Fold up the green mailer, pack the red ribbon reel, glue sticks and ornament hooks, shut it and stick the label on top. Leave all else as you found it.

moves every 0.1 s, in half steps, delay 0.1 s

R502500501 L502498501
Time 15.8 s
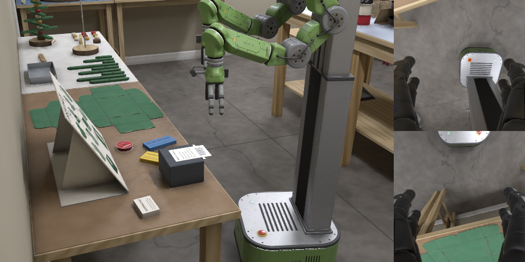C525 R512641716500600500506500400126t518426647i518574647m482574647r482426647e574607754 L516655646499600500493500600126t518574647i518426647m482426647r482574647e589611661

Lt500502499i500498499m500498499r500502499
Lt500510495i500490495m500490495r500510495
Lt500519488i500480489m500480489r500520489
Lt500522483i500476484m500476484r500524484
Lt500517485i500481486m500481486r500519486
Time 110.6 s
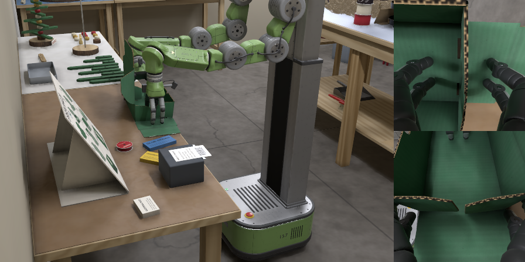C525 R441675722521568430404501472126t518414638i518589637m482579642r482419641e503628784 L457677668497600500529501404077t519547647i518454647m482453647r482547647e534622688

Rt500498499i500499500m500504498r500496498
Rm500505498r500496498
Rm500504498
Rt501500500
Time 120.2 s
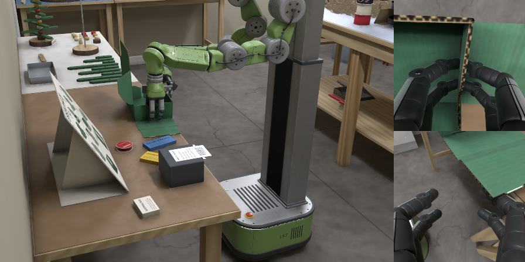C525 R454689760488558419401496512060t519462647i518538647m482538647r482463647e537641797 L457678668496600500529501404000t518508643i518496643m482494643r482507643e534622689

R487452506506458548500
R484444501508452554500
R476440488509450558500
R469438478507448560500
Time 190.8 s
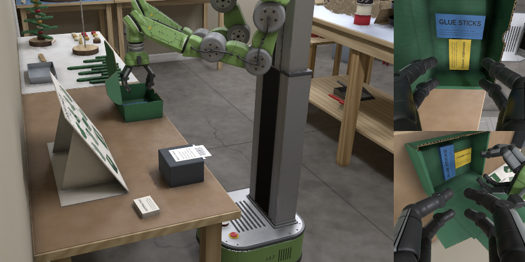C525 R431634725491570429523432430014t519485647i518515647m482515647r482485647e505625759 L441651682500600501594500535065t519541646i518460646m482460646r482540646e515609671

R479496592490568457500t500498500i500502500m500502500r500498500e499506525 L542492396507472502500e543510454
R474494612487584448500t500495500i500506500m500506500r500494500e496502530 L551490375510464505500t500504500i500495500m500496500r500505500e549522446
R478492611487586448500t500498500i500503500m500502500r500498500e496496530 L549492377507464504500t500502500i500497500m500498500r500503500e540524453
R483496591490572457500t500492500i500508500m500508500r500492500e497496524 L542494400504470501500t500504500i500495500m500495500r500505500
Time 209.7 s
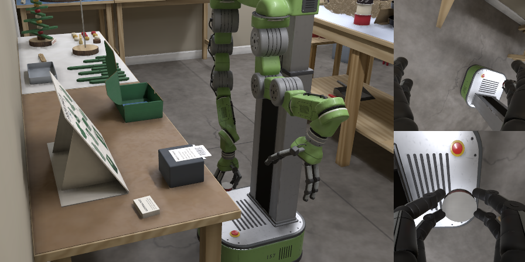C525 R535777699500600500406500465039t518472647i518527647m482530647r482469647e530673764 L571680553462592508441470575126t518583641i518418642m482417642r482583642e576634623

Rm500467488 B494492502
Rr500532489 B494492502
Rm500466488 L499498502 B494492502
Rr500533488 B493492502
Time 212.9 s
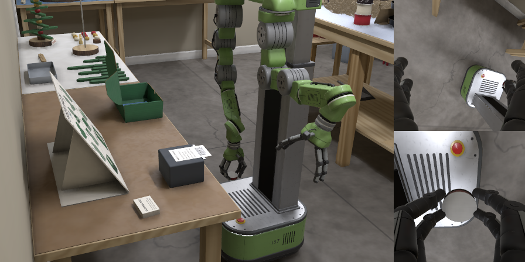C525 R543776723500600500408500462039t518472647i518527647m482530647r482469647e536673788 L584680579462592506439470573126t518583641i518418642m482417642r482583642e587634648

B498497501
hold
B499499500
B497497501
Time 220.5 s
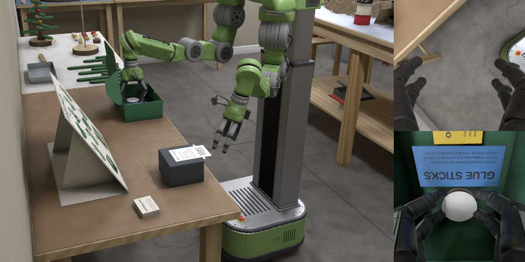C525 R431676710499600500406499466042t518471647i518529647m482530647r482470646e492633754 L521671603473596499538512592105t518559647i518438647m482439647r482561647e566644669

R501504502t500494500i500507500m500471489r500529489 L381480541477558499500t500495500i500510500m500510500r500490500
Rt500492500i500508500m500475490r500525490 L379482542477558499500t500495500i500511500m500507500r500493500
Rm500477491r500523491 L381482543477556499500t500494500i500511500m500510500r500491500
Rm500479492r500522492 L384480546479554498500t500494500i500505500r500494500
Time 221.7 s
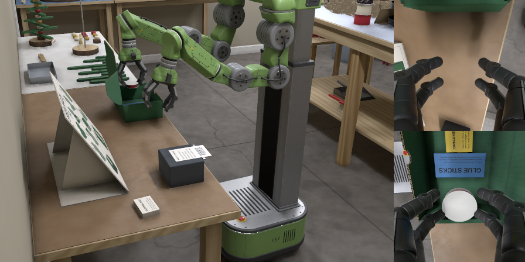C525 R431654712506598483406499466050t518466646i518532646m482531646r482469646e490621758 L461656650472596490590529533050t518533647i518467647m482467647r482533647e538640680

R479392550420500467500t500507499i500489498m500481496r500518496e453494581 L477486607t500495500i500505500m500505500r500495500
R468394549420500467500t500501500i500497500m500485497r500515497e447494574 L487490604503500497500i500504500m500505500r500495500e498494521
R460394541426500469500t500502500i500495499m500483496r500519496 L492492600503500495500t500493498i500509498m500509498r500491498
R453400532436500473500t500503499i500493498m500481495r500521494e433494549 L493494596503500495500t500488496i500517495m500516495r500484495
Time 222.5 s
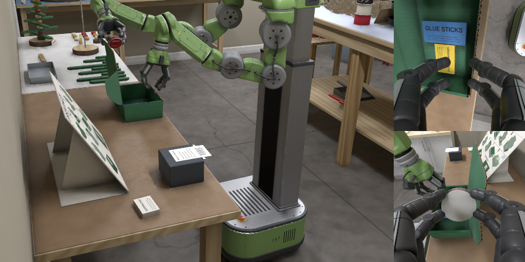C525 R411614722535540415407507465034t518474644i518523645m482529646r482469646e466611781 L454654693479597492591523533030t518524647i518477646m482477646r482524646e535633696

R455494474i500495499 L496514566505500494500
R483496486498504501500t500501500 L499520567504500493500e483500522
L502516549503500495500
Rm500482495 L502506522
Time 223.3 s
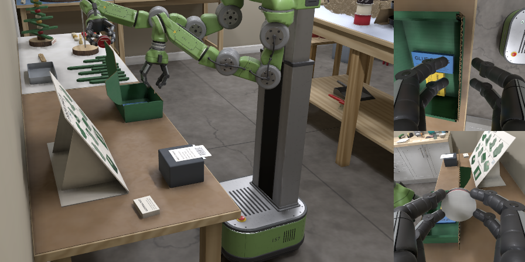C525 R402613718534538414406507466034t518474645i518523645m482529646r482469646e457604779 L453658710484598494592518534034t518525647i518475647m482475646r482525646e532632703

hold
R506498500
R508496500 L504498499
R508496498
hold
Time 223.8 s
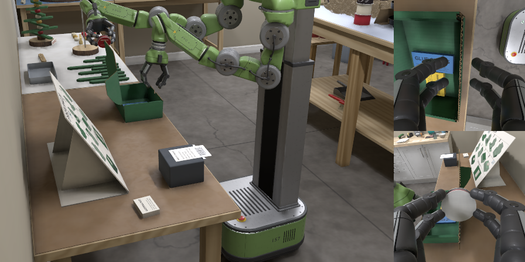C525 R402613718534538414406507466034t518474645i518523645m482529646r482469646e457604779 L453658710484598494592518534034t518525647i518475647m482475646r482525646e532632703

hold
hold
R537500512501500502500 L508490462500500506500
R570502525503500503500 L512480426498500513500
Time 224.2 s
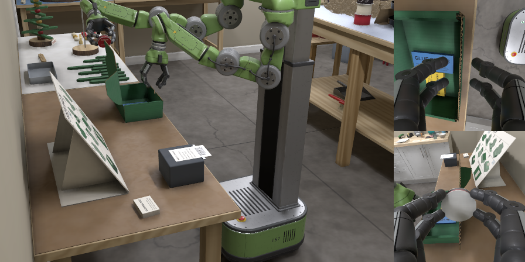C525 R403612718534538414406507466034t518474645i518523645m482529646r482469646e457604779 L453658709483598494592518534034t518525647i518475647m482475646r482525646e532632703

R586516525509498508500 L517482408496500514500
R589534520515496514500 L521492400495500512500
R574554505526494517500 L519502401495498512500
R559570487541494519500i500496499 L517506408495498510500
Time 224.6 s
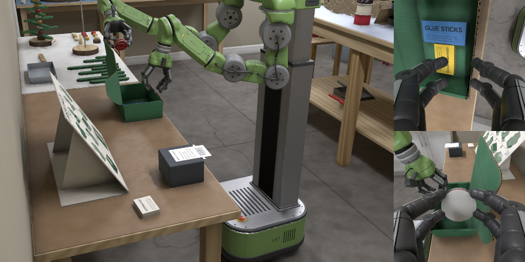C525 R421619724530548417406502467034t518474645i518523645m482529646r482469646e472616782 L456655688473596492590528534034t518525647i518475647m482475646r482525646e537637696

R544582472552496522500 L511504436495500506500
R535586465559498524500 L505502474
R527582463564498525500
R520580463566498525500 Le494512500
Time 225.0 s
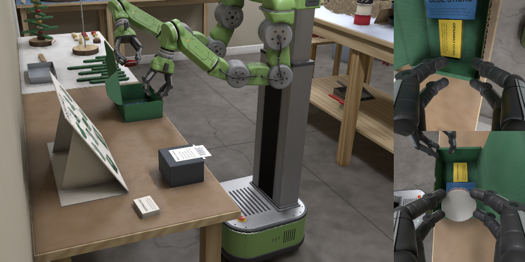C525 R429638718521580444406500466034t518474645i518523645m482529646r482469646e483621774 L457656677470595490589532533034t518525647i518475647m482475646r482525646e540641692

R517578466564498525500
R514578469559500524500e525516436
R510576478545500520500e521526450
R505572488531500514500
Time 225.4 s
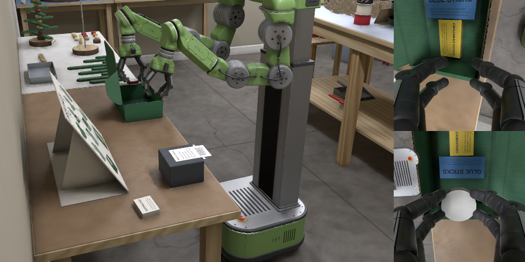C525 R431656712506599486406500465033t518474645i518523645m482529646r482469646e489622759 L457656677470595489589532533034t518525647i518475647m482475646r482525646e539642692

R503568497519500509500e509534483
R504558501512500505500m500483496e510528493 Le498496499
R503548503506500505500t500499500i500499500m500484496r500517496e508526498 Le498496499
R503538503i500501500m500485496r500516496e505520503
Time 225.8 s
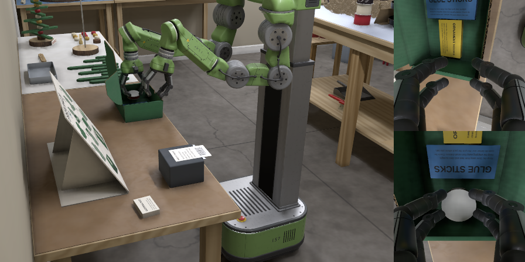C525 R432670711500600500406500465031t518475645i518521644m482529646r482469646e492629755 L457656677470595489589532533034t518525647i518475647m482475646r482525646e539641692

R502528501t500498500m500486496 L504498499501500502500
R501518502500500500500t500499500i500500499m500485496
R501510502t500501500i500499500m500484496r500517496 L502498501
Rt500503500i500497500m500482495r500520495
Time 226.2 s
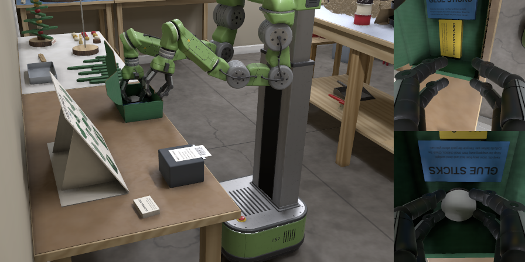C525 R431675712499600500406500465033t518473645i518522643m482529646r482469646e493632755 L458656677469595490588533533034t518525647i518475647m482475646r482525646e540642692

Ri500496500m500481495
Rr500521495 L500500500
Rr500520495
R502508499t500501499i500497500m500482495
R499512498i500498500m500483495r500519495
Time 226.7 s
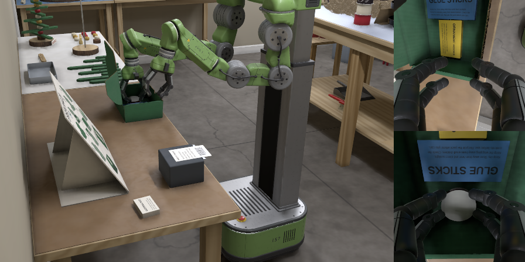C525 R431675712499600500406499465032t518474645i518521643m482529646r482469646e493633755 L458656677469595490589533533034t518525647i518475647m482475646r482525646e539642692

R498514499
R499512498t500502500i500498501m500484496r500519496
Rt500501500i500499501m500493499r500509499
R502510499t500501500i500500501m500501500r500501500
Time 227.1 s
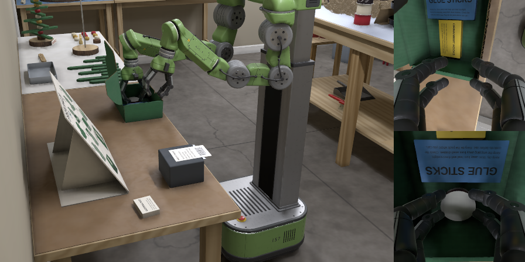C525 R431676711499600500406499465032t518473645i518521642m482528646r482468646e492633755 L458656677469595490589533533034t518525647i518475647m482475646r482525646e539642692

Rt500499500i500501500r500499500
Rt500498500i500502500m500502500r500499500
Rt500497500i500502500m500502500r500499500
Rt500496500i500504500m500504500r500498500
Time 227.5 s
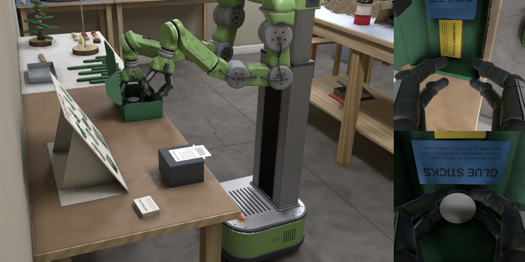C525 R431677711500600501406500465036t519471645i518523643m482530646r482465646e492634755 L457656677469595490589532533034t518525647i518475647m482475646r482525646e539642692

Rt500491501i500515502m500511500r500492500
Ri500515503m500512500r500491500
Rt500494501m500512500r500490500
Rt500497501m500508500r500493500
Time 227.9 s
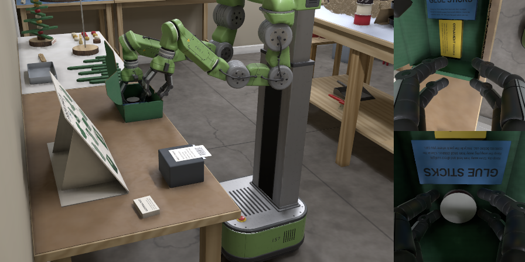C525 R431677711499600501406500465058t519463646i518536645m482539646r482460646e492634755 L457656677469595490589533533034t518525647i518475647m482475646r482525646e539642692

Rt500498501i500502501
Ri500502501
Ri500503501m500500501r500498501
Rm500496501r500501501
Rm500495500r500503500
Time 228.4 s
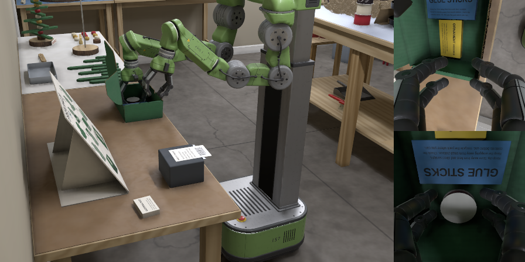C525 R431677711499600500406499465062t519460647i518538646m482545647r482454646e492634755 L457656677469595490589533533034t518525647i518475647m482475646r482525646e539642692

Ri500503501r500504500
Rm500496500
R502490501m500499500
R501476502t500501500i500501500m500499500
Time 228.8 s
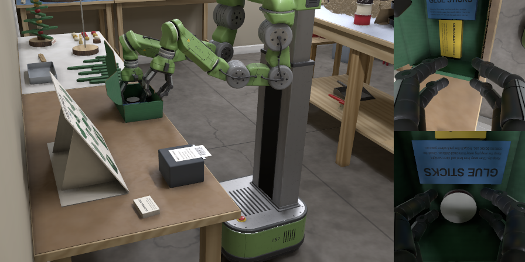C525 R431677711499600500406499465064t519460647i518540647m482540647r482458647e492634755 L457656677469595490589533533034t518525647i518475647m482475646r482525646e539642692

R501442502495500497500i500499499m500499500r500501500 Le496504499
R504410505486502494500t500507499i500489498m500489499r500511499
R502394514469502488500t500503500i500497500m500497500r500503500
R499396525455502480500t500505500i500495500m500496500r500505500e479454550
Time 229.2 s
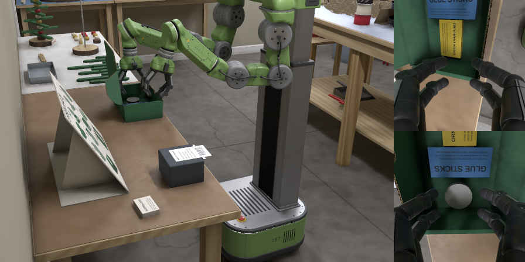C525 R431663711502600492406499466055t519464646i518535646m482535646r482463646e492625756 L457656677469595490589532533034t518525647i518475647m482475646r482525646e539642692

R492398536438500474500t500504500i500496500m500497500r500505500e467474564 L497496526501500498500
R483404542427500471500t500505500i500495500m500495500r500505500 L488492560502500493500
R476404545426500469500t500504500i500495500r500505500e456486571 L484490580502500491500e487482514
R473402543429500471500t500503499i500495499m500495499r500505499 L486494586502500491500
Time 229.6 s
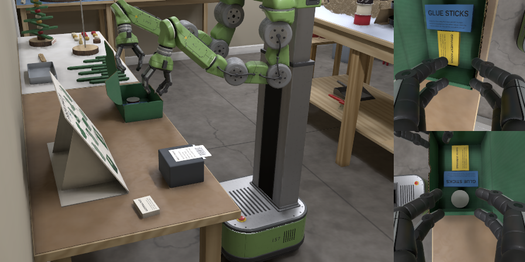C525 R429640718519583448406500466046t519469646i518531646m482531646r482468646e487617770 L456655685472596491590529534034t518525647i518475647m482475646r482525646e538639694

R464406534438500472500t500512497i500483496m500483496r500518496e441498549 L487498583504500491500
R454412522445500475500t500501500i500499500m500499500r500502500e427508536 L492502578505500490500
R442428507460500476500e425488520 L494512566505500490500e489488514
R429444492473502479500t500495502i500507502m500507502e421468507 L496518557505500490500e491498511
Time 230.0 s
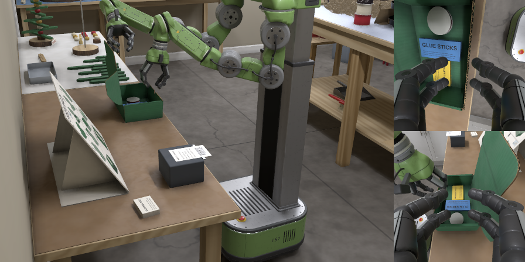C525 R420620723532549419406503465032t519475645i518523645m482523645r482477645e475616780 L453655703480598493591522534034t518525647i518475647m482475646r482525646e533633700

R425466480485502486500r500497501e454486501 L500514535504500493500e487492512
R428484473494502493500 L501504512
R452492479
R486494487
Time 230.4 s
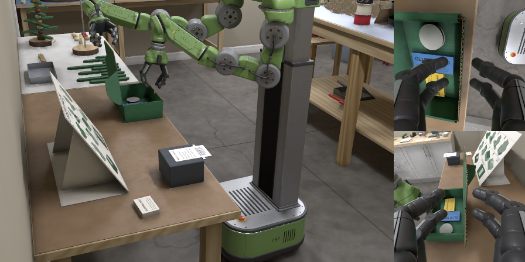C525 R404614719537537415407509464040t519472647i518528646m482528646r482472647e458607780 L453658710484599494592517535034t518525647i518475647m482475646r482525646e531632703

R501500498
hold
Rt500501500i500499500m500499500r500501500 Lt500499500i500502500r500499500
R510500485499502498500t500503499i500496499m500496499r500504499 L501516498t500495500i500505500m500504500r500496500
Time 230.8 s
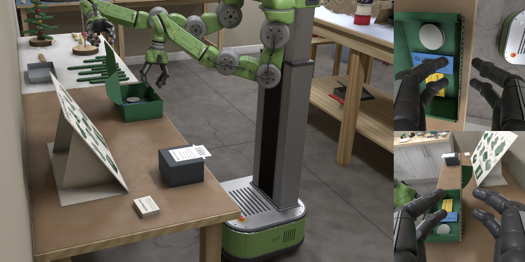C525 R403614719536538414407509465040t519472647i518528646m482528646r482472647e457604779 L453658710484599494592517535034t518525647i518475647m482475646r482525646e531632703

R518502461501502496500t500501500i500500501m500500501r500501500 L499538498t500494500i500506500m500505500r500494500
R521508452503500495500t500505500i500496500m500496500r500505500 L501544498t500490500i500510500m500510500r500490500
R522512456t500505500i500495500m500495500r500505500 L503538497t500495500i500506500m500504500r500496500
R520510467t500510500i500489500m500489500r500510500 L501522498t500495500i500506500m500505500r500495500
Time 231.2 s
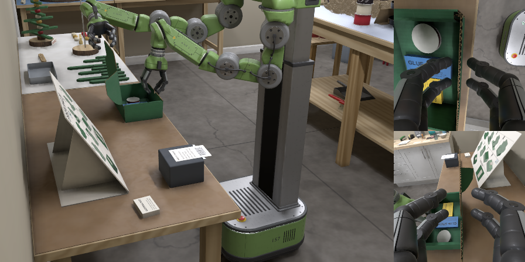C525 R405615711536538415407512466033t519476646i518525647m482525647r482475646e458607776 L453665710484599495592517535018t518517647i518483647m482482646r482518646e532636703

R515508479t500506500i500495500m500495500r500505500 L502510499t500495500i500506499m500505500r500495500
R509504489t500504500i500495500m500495500r500504500 Lt500495500i500506500
Rt500504500i500495500m500495500r500505500 Lt500495500i500506500m500505500r500495500
Rt500504500 L504500499t500495500i500505500m500505500r500495500
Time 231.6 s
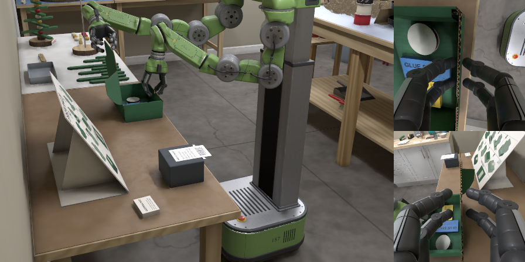C525 R407617707536538415407511466018t519483646i518517647m482517646r482482646e460611774 L452668709484599495592517535005t518511647i518490647m482487646r482513646e532639703

Rt500504500i500495500m500495500r500505500 L504502499t500495500i500506500m500505500r500495500
R511500501492500521500t500504500i500495500m500495500r500505500 L502502499t500500499i500501500m500505500r500495500e498496501
R523500506481500549500t500504500i500495500m500495500r500505500 Lt500501499m500505500r500495500
R531504512471500571500t500504500i500495500m500495500r500505500 Lt500496499i500506498m500503499r500497499
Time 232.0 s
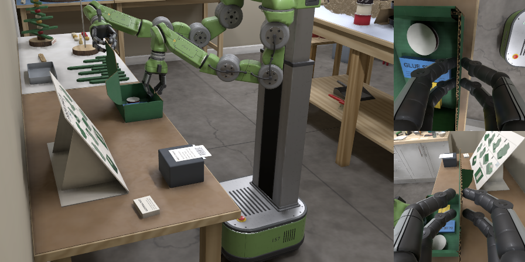C525 R408617707532538413406499466007t519489646i518512647m482511647r482488647e461614774 L452668709484599495592517535001t518509647i518492648m482492647r482508647e533638703

R535508513465500585500t500504500i500499500m500495500r500505500 Lt500483493i500523488m500519489r500480489
R534516511464498592500t500504500m500495500r500501499 Lt500473485i500537475m500534477r500466476
R532524509463498594500i500494498m500498500r500504499 Lt500469479i500543465m500540468r500460468
R525532507463498594500t500507496i500478491m500488493r500517492 Lt500470480m500540469r500461470
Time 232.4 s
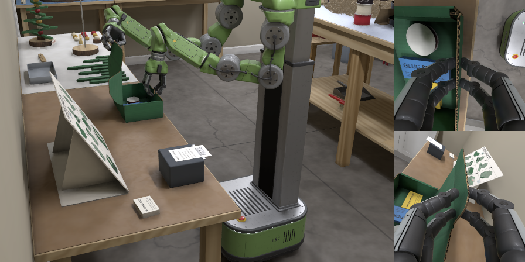C525 R415618710509528404429435474008t519494646i518518649m482506647r482486648e473639778 L452668710484599495592517535000t518506646i518493647m482493646r482506646e533638703

R518538503463498594500t500517489i500460479m500474483r500534481 L501498498i500543466
R511542501464498592500t500525482i500448465m500463471r500545468 Lt500471481r500462471
R504542501466500589500m500463471r500544468
R500540500469500580500m500463470r500542469
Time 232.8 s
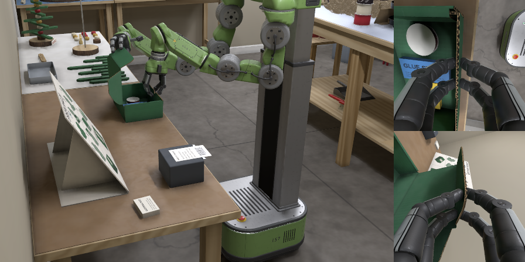C525 R419624711498503400489401497000t519500643i518512647m482503645r482491646e486658781 L452668709484599495592517535000t518506646i518494647m482493646r482505645e532638703

R495536497475500566500r500541470
R498520499491500528500m500463471
R502500499508500479500i500456468r500540471
R502484499524500441500
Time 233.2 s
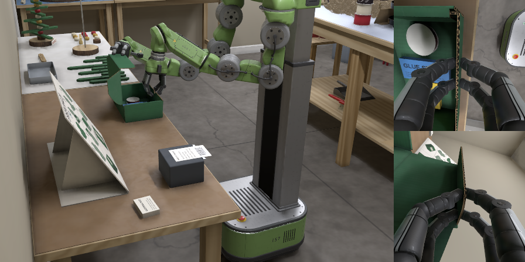C525 R419628711499490401523403510000t519499643i518511647m482505645r482492646e490665781 L452668709484599495592517535000t518506646i518494647m482493646r482506645e532638703

R500472500534500417500
R495470497533500415500m500461468
R493472496531500422500t499520487i500460473m500463473r500536476
R491476496526500434500t500509495i500480491m500481490r500518491
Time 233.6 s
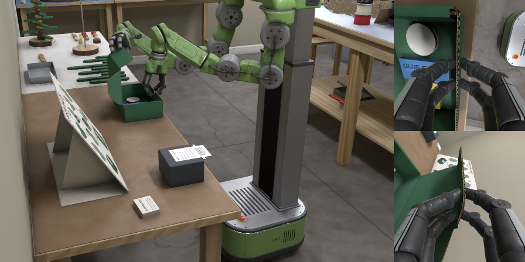C525 R418623711499512401466407489000t519499643i518511647m482505645r482492646e485657781 L452668709484599495592517535000t518506646i518494647m482493646r482506645e533638703

R491478496524500445500t500500499i500500501m500500501r500501500 Lt500474483i500540470m500537473r500465475
R494484495517500459500t500499500i500501500m500501500r500499500 L504496499t500487494i500520490m500519491r500483491
R499488496511500474500t500501499i500500499m500499499r500501499 L504494499t500501500i500501500m500500501r500500501
R502492499504500486500t500501499i500500499m500499499r500501499 L504494501t500501500i500499500m500499500r500501500
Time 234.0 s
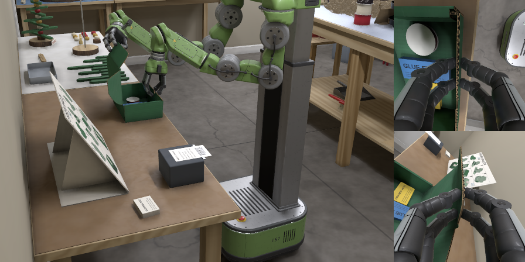C525 R415620710507526404434429476001t519496644i518513648m482507646r482490647e477645779 L452668709484599495592517535000t518506646i518493647m482493646r482506646e533638703

R502494506m500499499r500500499 L504492501t500499499i500501499m500501499r500498499
R499492519501500498500t500493500i500506499m500507499r500494499 L504484499t500498499i500501499m500501499r500498499
R498486536t500483502i500512499m500516500r500486500 L504470499t500499499i500500499m500501499r500499499
R496482549503500495500t500476503i500516499m500523500r500482500 L507448494t500505499i500492499m500495498r500506499
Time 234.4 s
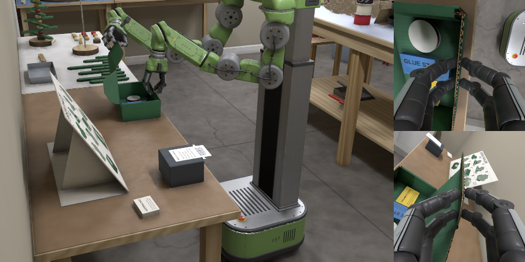C525 R415618713508527404431432475008t519492643i518516647m482511645r482488646e475643780 L453666709484599495592517535001t518509647i518492647m482490647r482507646e533637703

R493478560504500493500t500480503i500514500m500519501r500484501 L512430484t500513499i500485499m500488499r500515500
R483486557517508480500t500489501i500508500 L515436452497510503500t500520499i500482500m500481499r500519501e501474483
R469502544537518462500m500504501 L516458412492526509500t500518499i500486500m500485500r500515501e507512469
R456512536549522452500 L517474387491536511500t500508501m500492501e511530459
